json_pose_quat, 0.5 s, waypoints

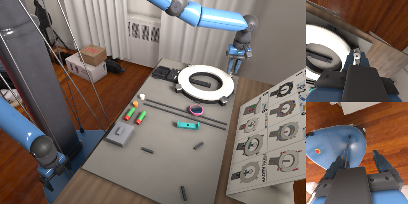R 136 -214 554, 0 0 -100, 0 -100 0, 94. L 617 521 826, 0 -1 -100, 94 34 0, 21. Base. Camera 658 -408 1393, -32 65 -69, 88 47 3
{"right": {"position": [0.136, -0.214, 0.554], "rotation": [0.000, -1.000, 0.000, 0.000], "gripper": 0.094}, "left": {"position": [0.617, 0.521, 0.826], "rotation": [0.003, 0.573, 0.820, -0.002], "gripper": 0.021}, "base": [0.000, 0.000, 0.000]}

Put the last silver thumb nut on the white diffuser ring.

{"right": {"position": [0.136, -0.214, 0.553]}, "left": {"position": [0.616, 0.521, 0.821], "gripper": 0.000}}
